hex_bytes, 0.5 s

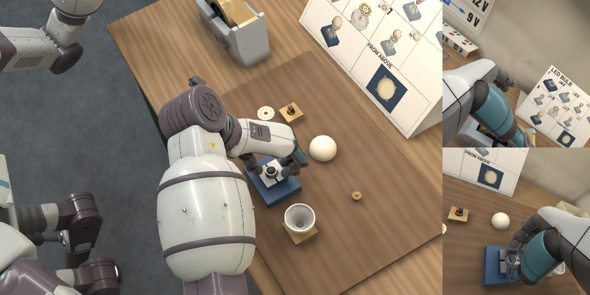R -24 881 502, 0 100 0, 100 0 2, 33, tips 21 31 153, 34 85 154, 9 85 154. L -149 734 964, 75 40 -53, -54 -10 -84, 119, tips 21 13 152, 30 -130 154, 6 -130 154. Camera 957, -12 84 53, 99 14 0

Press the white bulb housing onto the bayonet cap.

42697B6AE8078045496477FE7348018018CE8018018D5801800800800800800800000800800800800800800800800800
